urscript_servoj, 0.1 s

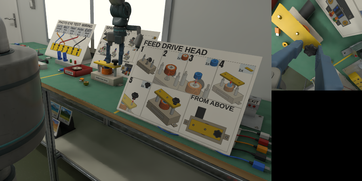R joints 0 49 96 1 35 149, 616 -1 117, 0 1 -100, 50 -87 -1, 42. Torso joints 306. Base. Camera -149 -643 364, 77 53 -37, 59 -81 6
servoj([0.0050, 0.8526, 1.6679, 0.0115, 0.6184, 2.6032])
rq_move(135)
set_torso([0.306])
set_base([0.000, 0.000, 0.0000])

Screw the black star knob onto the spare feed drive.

servoj([0.0046, 0.8527, 1.6673, 0.0112, 0.6192, 2.6033])
rq_move(112)
set_base([0.000, 0.000, 0.0004])
